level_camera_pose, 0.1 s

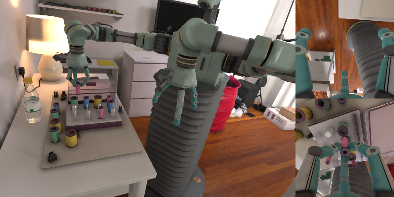R -290 364 795, -1 100 0, 42 0 91, 16, tips 0 -15 146, 14 8 146, -14 8 145. L 135 285 523, 0 100 0, -82 0 57, 142, tips 0 82 147, 71 -41 147, -71 -41 147. Base. Camera 553, 6 45 89, 99 -14 0
R427591449499600500542500591016t500500500i500500500m500500500 L534571381500600500418500557142t500500500i500500500m500500500 B500500500

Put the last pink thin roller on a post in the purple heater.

R439591442500600500533500594001t500513493i484490491m514492492
